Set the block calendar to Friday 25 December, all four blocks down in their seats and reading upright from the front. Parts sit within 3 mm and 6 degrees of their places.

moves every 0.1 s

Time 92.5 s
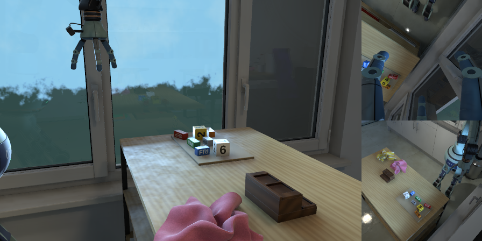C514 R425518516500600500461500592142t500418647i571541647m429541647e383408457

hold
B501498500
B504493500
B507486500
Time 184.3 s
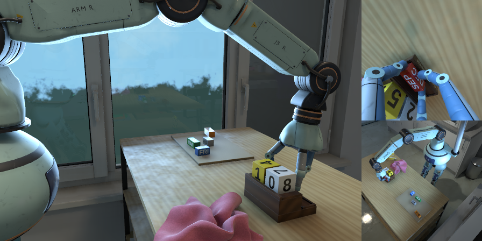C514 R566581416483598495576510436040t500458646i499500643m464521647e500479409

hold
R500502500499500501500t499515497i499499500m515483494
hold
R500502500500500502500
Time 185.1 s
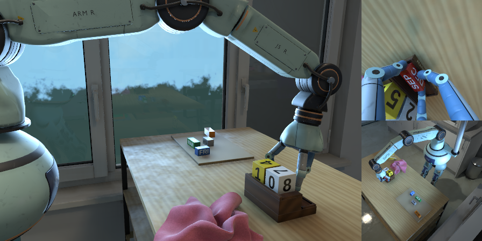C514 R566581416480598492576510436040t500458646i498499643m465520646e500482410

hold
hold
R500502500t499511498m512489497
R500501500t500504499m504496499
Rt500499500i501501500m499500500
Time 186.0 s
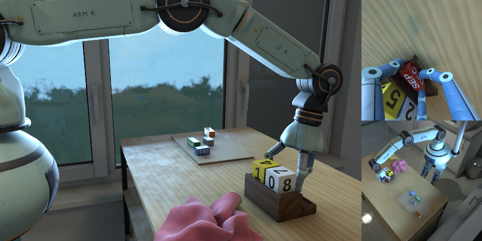C514 R565581416480598492577511437062t500446647i510506644m456526647e500483409

Rt500492500i554531499m493504500
Rt500504500i529516501m502499500
Rt500509500i510506501m506496500
Ri497498503m505497500
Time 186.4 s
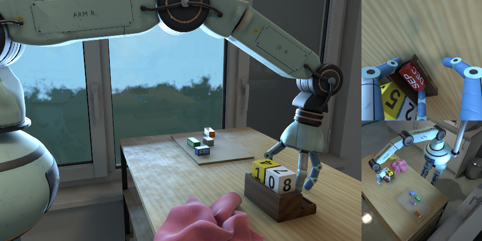C514 R565581416480598492577511437090t500447647i547527645m454526647e500483409

Rt500504500
hold
Rt500501500
R500498500
R500495501
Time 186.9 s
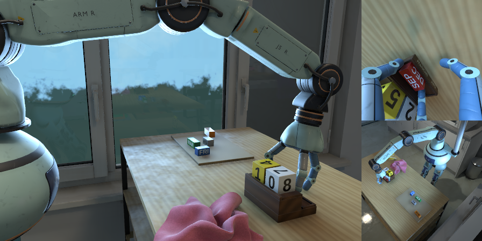C514 R566581416480598492577511437085t500450647i544525647m456525647e500483409

R501490501
R501485501
R502481502
R501477504
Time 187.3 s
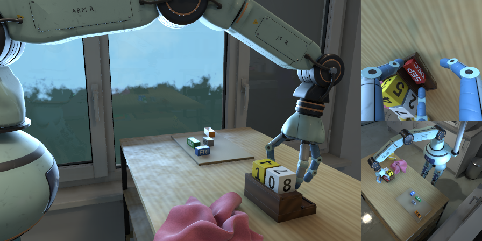C514 R566575416480598492577511437085t500450647i544525647m456525647e500479410

R500474508500501500500
R497473514500502500500
R493477519500504500500
R489485523499508500500
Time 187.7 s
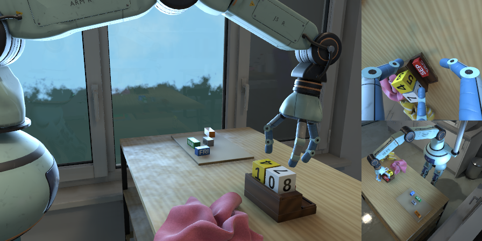C514 R565564422480598493574510434085t500450647i544525647m456525647e497471412

R485491525499512499500
R482494526500514499500
R481495526500516499500
R482498525499516498500
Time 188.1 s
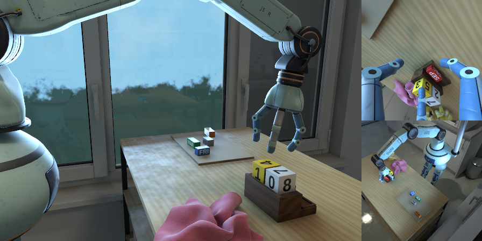C514 R558561433481598496560508420085t500450647i544525647m456525647e493463417

R481500524499516498500
R481501523500516499500
R482500521500516499500
R482500521500516499500
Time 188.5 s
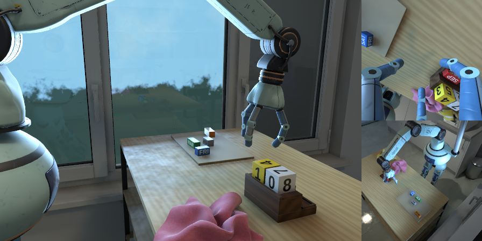C514 R550561443483598499539506408085t500450647i544525647m456525647e489456421

R482501521500516498500
R482502520499516498500
R483502518499516499500
R483502517500516499500
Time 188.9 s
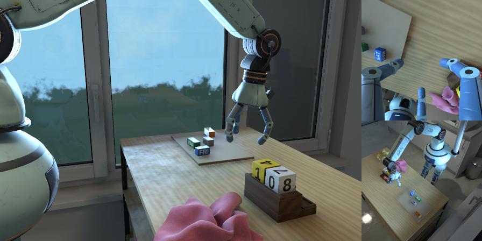C514 R542562452485599502515504401085t500450647i544525647m456525647e485450425

R483503517500517498500
R484502517500516498500
R483503517499516499500
R483504517499516499500
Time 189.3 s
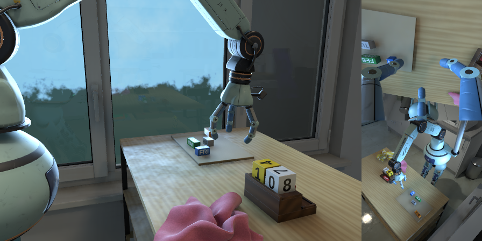C514 R535563460489599504490503401085t500450647i544525647m456525647e481446428

R483504517500516498500
R483505517500516498500
R482506516499516499500
R482508516499516499500
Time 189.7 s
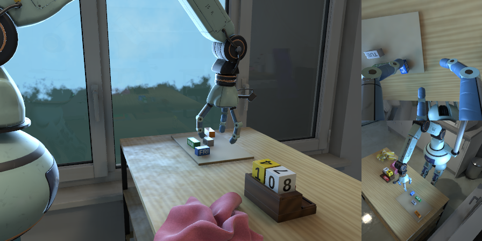C514 R528565467493600506466503406085t500450647i544525647m456525647e477444432

R483510517500515498500
R484512518500514498500
R487514516500512499500
R491515513500509499500
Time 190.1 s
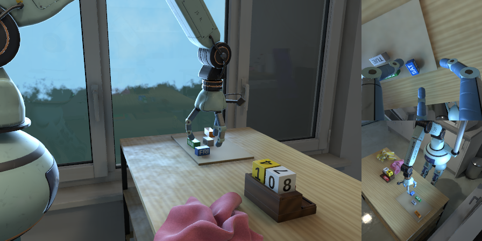C514 R521571475496600506447503415085t500450647i544525647m456525647e475445437

R495513509500506499500
R497510505500503500500
R498507503500501500500
hold
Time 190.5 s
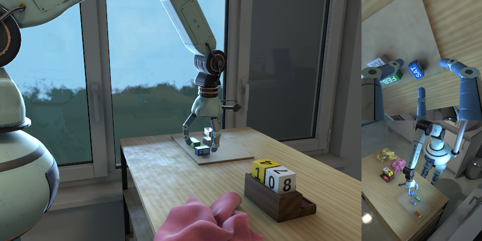C514 R519575477497600506442504418085t500450647i544525647m456525647e475447439

hold
hold
R500502500t500505500i496498500m504498500
R500503500
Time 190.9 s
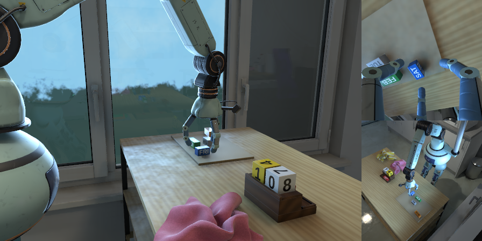C514 R519576477497600506442504418081t500452647i542524647m457524647e475448439

R499505500t500505500i496498500m504498500
R499507500t500505500i496498500m504498500
R499509500t500501500i499499500m501499500
R499509501t500505499i494496499m506496499
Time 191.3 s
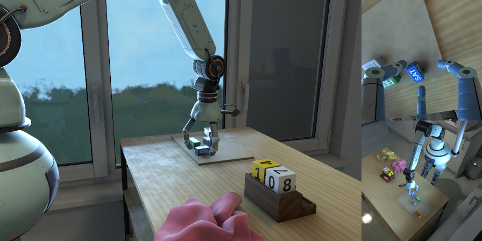C514 R519579478497600506442503418073t500456647i539522647m461523647e476449440

R499509501t500501500i497499500m503498500
R500508500t500506499i493496499m507496499
R500505500t500499500i500501500m500501500
R500503500t500499500i501500500m499501500
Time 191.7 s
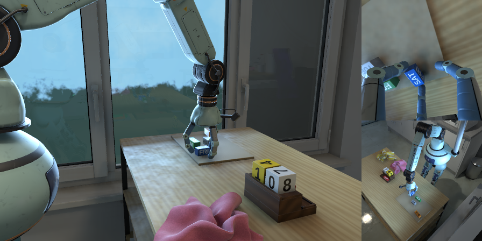C514 R519582478497600506442503418064t500460646i534520646m466520646e477452441

hold
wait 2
Rt500505500i496498500m504497500
hold
Ri496498500
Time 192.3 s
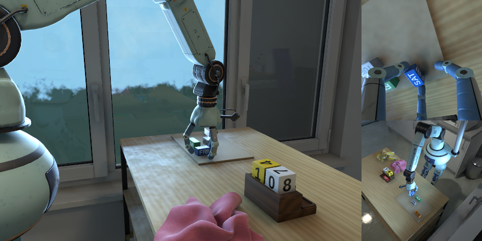C514 R519582478497600506442504418060t500462646i533519647m467519646e477452441

Rt500504500i496498500m504498500
Rt500504500i496498500m504498500
Rt500504500i496498500m504498500
Rt500504500i496498500m504498500
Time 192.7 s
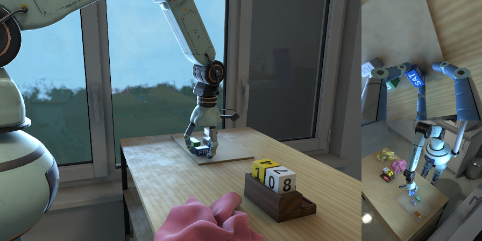C514 R519582478497600506442504418051t500466646i529517646m471517647e477452441

Rt500504500i496498500m504498500
Rt500499500i496498500m499500500
Ri496498500m499500500
Ri496497500
